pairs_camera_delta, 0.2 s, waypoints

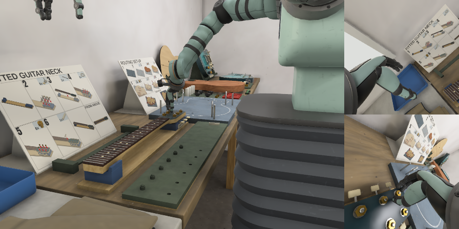R -6 -25 1240, 0 97 24, -22 -24 95, 22, tips 13 22 104, 20 56 105, 5 56 105. L -227 -208 598, 0 97 24, 94 8 -32, 70, tips 12 2 105, 18 -80 105, 3 -81 105. Base. Camera 329, 0 -97 -24

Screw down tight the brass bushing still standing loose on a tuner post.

R: position x=+1 y=+0 z=+1 rotation rx=-0.3 ry=-21.7 rz=-5.4 grip=-1 thumb thumb_x=+0 thumb_y=+1 thumb_z=-1 index index_x=+0 index_y=+0 index_z=+0 middle middle_x=+0 middle_y=+0 middle_z=+0 | L: position x=+1 y=+0 z=+0 thumb thumb_x=+0 thumb_y=+0 thumb_z=+0 index index_x=+0 index_y=+0 index_z=+0 middle middle_x=+0 middle_y=+0 middle_z=+0
